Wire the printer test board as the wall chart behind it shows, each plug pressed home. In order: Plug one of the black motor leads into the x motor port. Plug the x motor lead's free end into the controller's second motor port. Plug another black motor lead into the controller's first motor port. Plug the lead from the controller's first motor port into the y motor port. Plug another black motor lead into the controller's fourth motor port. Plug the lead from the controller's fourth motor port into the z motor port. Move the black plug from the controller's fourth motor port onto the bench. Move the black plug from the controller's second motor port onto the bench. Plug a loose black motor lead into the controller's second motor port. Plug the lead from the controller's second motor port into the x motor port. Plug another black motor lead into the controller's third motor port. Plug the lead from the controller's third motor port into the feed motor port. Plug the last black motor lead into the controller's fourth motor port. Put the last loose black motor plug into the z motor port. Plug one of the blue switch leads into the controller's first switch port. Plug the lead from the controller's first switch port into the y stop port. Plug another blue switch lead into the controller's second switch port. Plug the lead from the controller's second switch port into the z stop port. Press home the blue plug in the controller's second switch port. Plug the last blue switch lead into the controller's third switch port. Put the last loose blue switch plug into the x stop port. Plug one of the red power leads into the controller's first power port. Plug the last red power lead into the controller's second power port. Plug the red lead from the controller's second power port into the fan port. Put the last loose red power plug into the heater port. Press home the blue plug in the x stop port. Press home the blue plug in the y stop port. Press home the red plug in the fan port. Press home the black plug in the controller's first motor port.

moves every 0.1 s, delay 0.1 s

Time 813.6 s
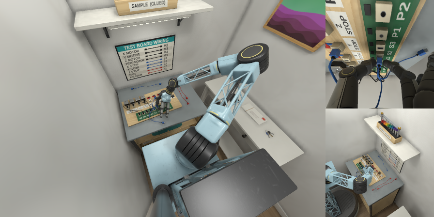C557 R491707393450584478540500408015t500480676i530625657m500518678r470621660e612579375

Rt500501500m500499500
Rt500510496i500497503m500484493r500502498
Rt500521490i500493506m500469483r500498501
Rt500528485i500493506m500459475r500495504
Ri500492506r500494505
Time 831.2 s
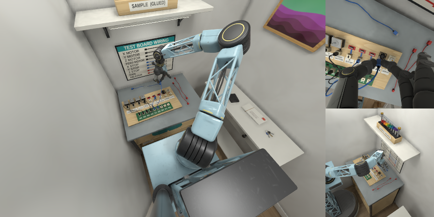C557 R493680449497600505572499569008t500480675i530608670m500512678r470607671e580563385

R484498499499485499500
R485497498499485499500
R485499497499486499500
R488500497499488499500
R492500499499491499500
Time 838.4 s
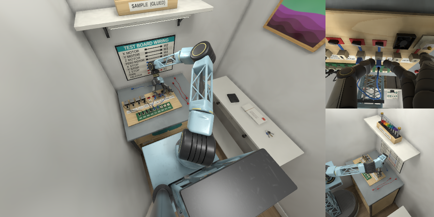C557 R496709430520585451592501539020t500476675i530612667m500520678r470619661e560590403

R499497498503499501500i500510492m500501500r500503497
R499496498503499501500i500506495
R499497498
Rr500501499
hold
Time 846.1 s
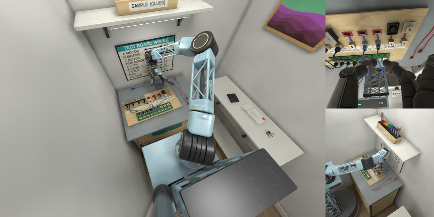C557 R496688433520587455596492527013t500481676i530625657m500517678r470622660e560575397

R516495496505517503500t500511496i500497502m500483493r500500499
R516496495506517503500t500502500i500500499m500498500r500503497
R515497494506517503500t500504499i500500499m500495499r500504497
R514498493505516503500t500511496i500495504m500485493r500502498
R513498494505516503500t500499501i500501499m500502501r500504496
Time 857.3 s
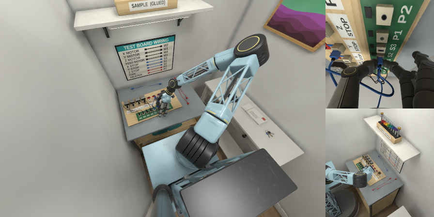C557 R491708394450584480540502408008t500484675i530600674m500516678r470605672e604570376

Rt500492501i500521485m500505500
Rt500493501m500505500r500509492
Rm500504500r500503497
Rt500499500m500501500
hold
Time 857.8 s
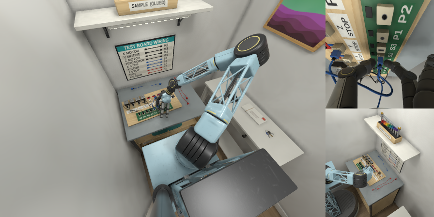C557 R491708394450584480540502408022t500476676i530624657m500522678r470624658e604570376

hold
R501500499
R503497500
R505494502
R508490503
R511486505t500498500m500502500
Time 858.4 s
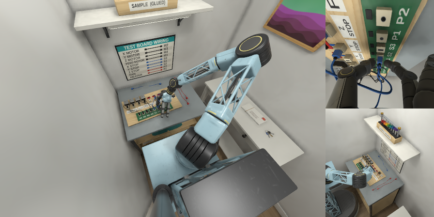C557 R493707394450584480540503408022t500476676i530624657m500521678r470624657e605570375

R515480506
R519477508
R520482508500499500500
R520489508500499499500
R525492511500498498500
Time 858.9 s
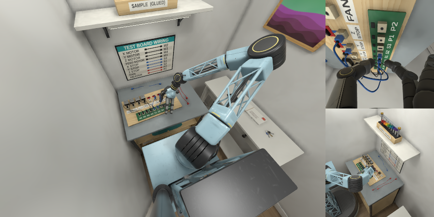C557 R502697398450585480540503409025t500475676i530624657m500523678r470624657e613566367

R529490514500498498500
R521492511500499498500
hold
hold
hold
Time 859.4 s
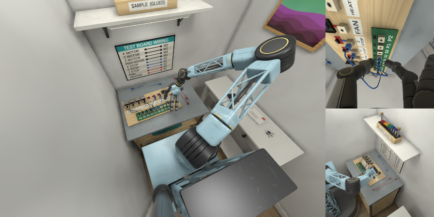C557 R511694402453586480542502409025t500475676i530624657m500523678r470624657e618565361

R512494507501499498500
R522487515502497496500
R524481525503495493500
R519479531503494491500
R510479538503493489500
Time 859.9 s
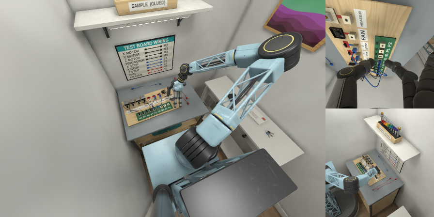C557 R519688411462590480548501412025t500475676i530624657m500523678r470624657e615560359

R505480541504492488500
R499485541504492488500
R494490539504492488500e459488524
R489496537504492487500
R485499537505492487500
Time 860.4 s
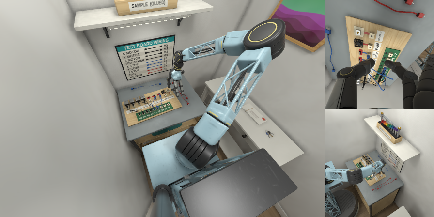C557 R519681431483597482559495420026t500475676i530624657m500523678r470624657e597554370

R483502538506492487500
R482502539506492487500
R479503538505491487500
R477504537505491487500
R477506536506492487500
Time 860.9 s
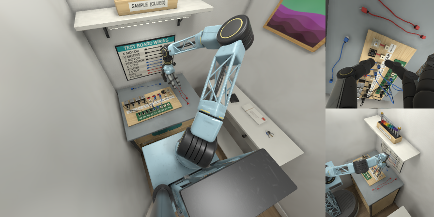C557 R512682449505599488568488428026t500475676i530624657m500523678r470624657e579556381

R478508534506493488500
R477514531505493489500
R477521529504494490500
R475527527504494490500
R474531525504494491500
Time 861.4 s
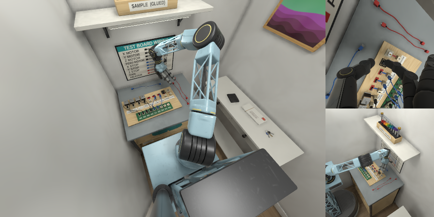C557 R501689466524597497573480435026t500475676i530624657m500523678r470624657e557565393

R477534521504495492500
R482535517504496494500
R487533512503497496500
R489531508503497497500
R493525504
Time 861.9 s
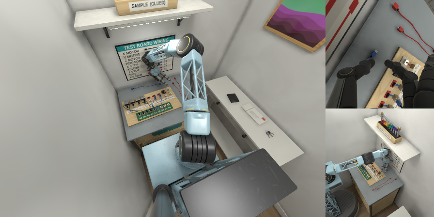C557 R492705475534594503575474440026t500475676i530624657m500523678r470624657e539580401

R495518501
R499508500
hold
R500500500
hold
hold
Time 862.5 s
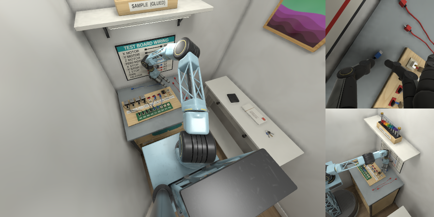C557 R490711476535593505576474440026t500475676i530624657m500523678r470624657e535585403

R499503498500500499500
R498506496
R498509495
R499508497
R500507498
R499505500
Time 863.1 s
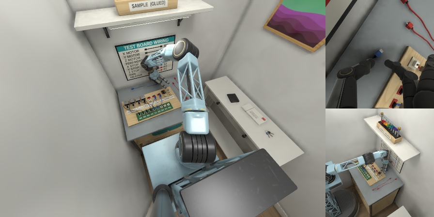C557 R490715475536593505576474440026t500475676i530624657m500523678r470624657e534587404

R500503500
R502501501
R506500503
R510501505
R515501507t500499500
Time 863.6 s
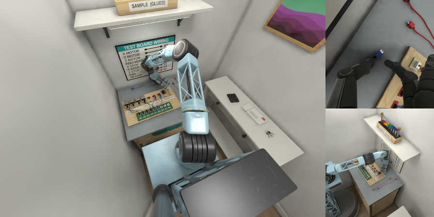C557 R491716475536593505576474440025t500475676i530624657m500523678r470624657e535588404

R519501509
R522501510
R523502510t500498501
R522501509
R522501508
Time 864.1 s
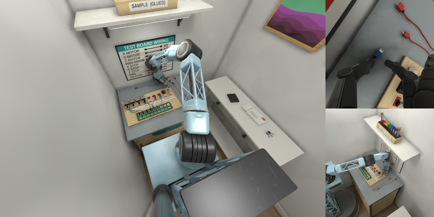C557 R500716479536593505576474440025t500475675i530624657m500523678r470624657e540588404

R523501508
R523500509
R522500509
R520500507
R515499505
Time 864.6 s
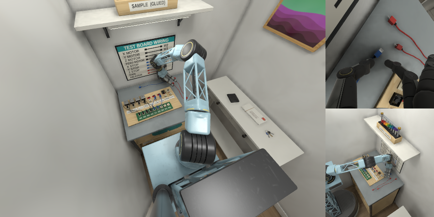C557 R511716484536593505576474440026t500474676i530624657m500523678r470624657e546588404

R511499504
hold
hold
R500500500
hold
hold
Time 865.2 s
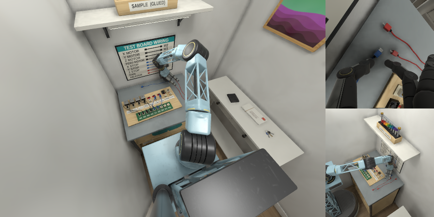C557 R516715486536593505576474440026t500474676i530624657m500523678r470624657e548588404

R502500499
R504499498
R505499498t500500499
R504499498
R502500497t500501500
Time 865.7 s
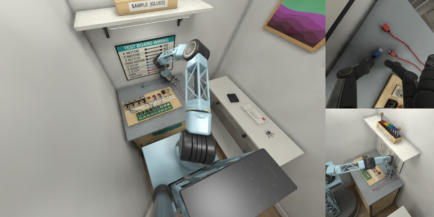C557 R517715485536593505576474440026t500474676i530624657m500523678r470624657e549588403

R502500497
R501499498
hold
hold
R500499500
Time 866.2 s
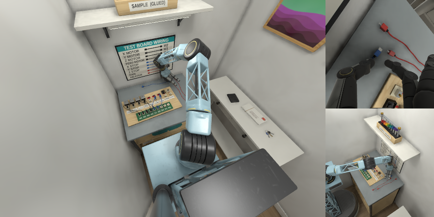C557 R518715484536593505576474440026t500474676i530624657m500523678r470624657e550587403

hold
hold
R500496499500501501500
R500492499500503503500
R501489501501506505500
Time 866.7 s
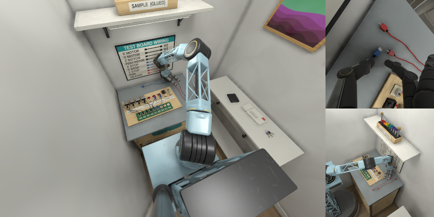C557 R518714484535593504575474439026t500474676i530624657m500523678r470624657e551586403

R502491503501508507500
R503493506502508508500
R505496508502509508500
R505498509501509508500
R505500508501509509500
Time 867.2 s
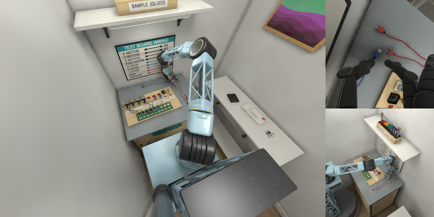C557 R519710487524597503568485428026t500474676i530624657m500523678r470624657e557584402

R505501508502509509500
R505502507502509508500
R503503506501508507500
R502504505501507506500
R502503504501505505500
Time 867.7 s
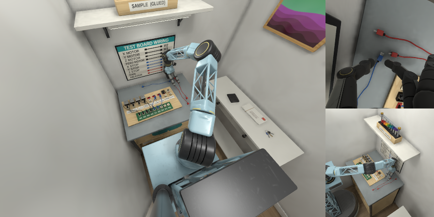C557 R521711490511599502558495418026t500474676i530624657m500523678r470624657e565588401

R501502502501503504500
hold
hold
R500500500
hold
hold
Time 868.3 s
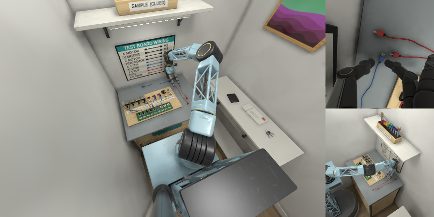C557 R521712491507600503555499416026t500474676i530624657m500523678r470624657e568589401

R501506498500502500500
R502511497500503500500
R501513497500503500500
R500511498t500502500m500499500
R499509498500501500500t500503499m500496499
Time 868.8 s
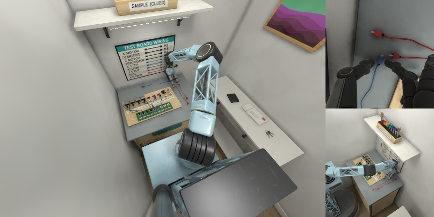C557 R521716490507600502552499414026t500474676i530624657m500523678r470624657e568590401

R500508499t500508497i500497502m500489496r500495504
R501504499501501500500t500501500i500500499m500499500r500501500
R501504499t500499501
Ri500503498
Rt500499501m500500501
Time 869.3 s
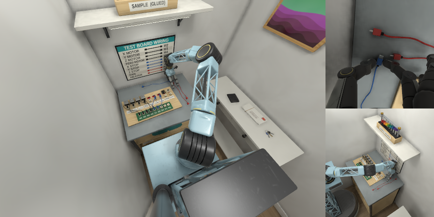C557 R521718490506600504550500414019t500478675i530624657m500520677r470624657e568591401

Rt500503501m500497501
Rm500496501
Rt500504500m500495500
Rt500505500m500494500
Rt500505500m500494500
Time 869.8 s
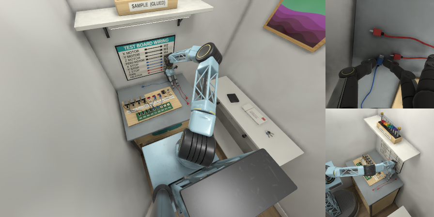C557 R521718490506600504550500414015t500479676i530624657m500518678r470624657e568591401

Rt500504499m500494498r500499501
Rt500510496i500497503m500485493r500494505
R501504499t500516493i500493506m500476488r500493506
R501502498t500516493i500490508m500476488r500492506
R502498498t500517493i500492506m500475488r500492506
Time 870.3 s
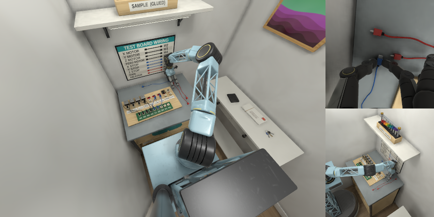C557 R521718490506600504550500414010t500481675i530620662m500514678r470619662e568591401

R503491499i500492506r500492506
R504485501499500500500i500492505r500492505
R507483501i500492505r500492505
R509486501i500493504r500492505
R507492501i500492504r500492505
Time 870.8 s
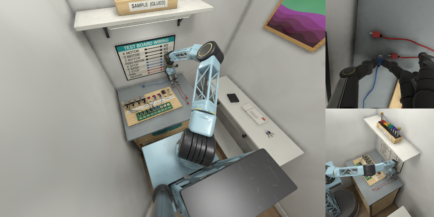C557 R523713490506600503550499414009t500482675i530607670m500514678r470608669e569589400

Ri500493504r500492504
R500500500i500494503r500494503
Ri500495502r500495502
hold
Ri500497501r500497501
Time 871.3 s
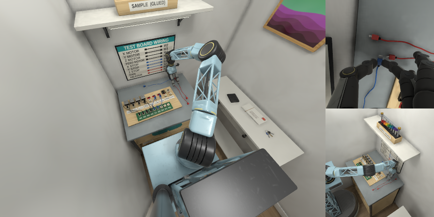C557 R525711490506600503550499414009t500482675i530597675m500514678r470597675e571587399

R501500501500499500500
R504499502500497500500
R509498503500494500500
R517497506500490500500
R523496508501486500500
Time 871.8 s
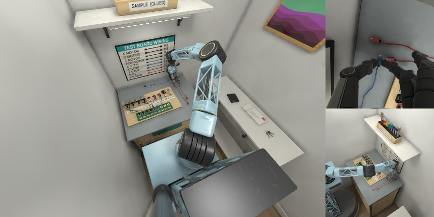C557 R527711491506600503556499417009t500482675i530595676m500514678r470594676e572588399

R524497508501484500500
R522499506500484500500
R520501505500484500500
R521501504500484500500
R520500503500484500500
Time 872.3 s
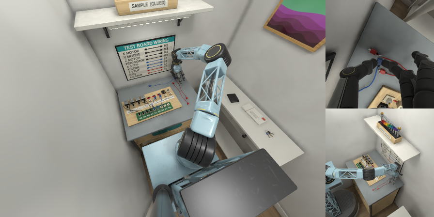C557 R540710495505600505579499438009t500482675i530595676m500514678r470594676e581591397

R519500502500485500500
R518501501500485500500
R518501501500484500500
R516502501500484500500
R514503502500484500500
